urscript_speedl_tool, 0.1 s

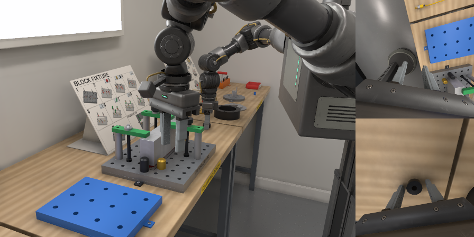R 148 497 1413, 0 100 1, 15 -1 99, 55. L -4 272 652, 0 100 0, -64 0 76, 39. Base. Camera 514, 1 32 95, 100 -3 0

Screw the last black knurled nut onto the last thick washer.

speedl(in_tool([-0.002, -0.003, 0.000, 0.00, 0.00, 0.00]), a=5) # right
rq_move(197) # right
speedl(in_tool([0.000, 0.000, 0.000, 0.00, 0.00, 0.00]), a=5) # left
rq_move(165) # left
set_base([0.000, 0.000, 0.00])
